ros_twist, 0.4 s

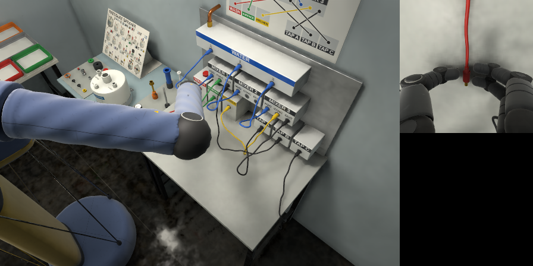R 677 -312 810, 0 -10 -99, 100 6 0, 24, tips 0 -24 159, 15 22 160, -15 22 160. Base. Camera 255 -969 1961, 35 49 -80, 76 -64 -6

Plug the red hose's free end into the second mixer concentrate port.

twist: {linear: {x: 0.000, y: 0.001, z: -0.022}, angular: {x: 0.00, y: 0.00, z: 0.00}}
gripper: {position: 0.024}
thumb: {thumb_x: 0.000, thumb_y: 0.000, thumb_z: 0.000}
index: {index_x: 0.000, index_y: 0.000, index_z: 0.000}
middle: {middle_x: 0.000, middle_y: 0.000, middle_z: 0.000}
cmd_vel: {linear: {x: 0.000, y: 0.000}, angular: {z: 0.000}}
